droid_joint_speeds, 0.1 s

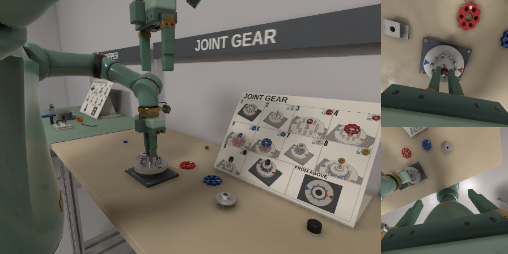R joints 130 20 -88 106 -95 115 -131, 358 -36 351, 0 0 -100, 0 -100 0, 110. L joints 99 43 -106 118 -123 91 60, 413 173 79, 0 0 -100, 21 -98 0, 18. Torso joints 330. Base. Camera 180 -487 338, 49 84 -24, 86 -50 0

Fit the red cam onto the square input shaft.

[0.00, 0.00, 0.00, 0.00, 0.00, 0.00, 0.00, 0.00, -0.05, -0.02, -0.01, 0.00, -0.04, -0.03, 0.05, 1.00, 0.000, 0.000, 0.000, 0.00]
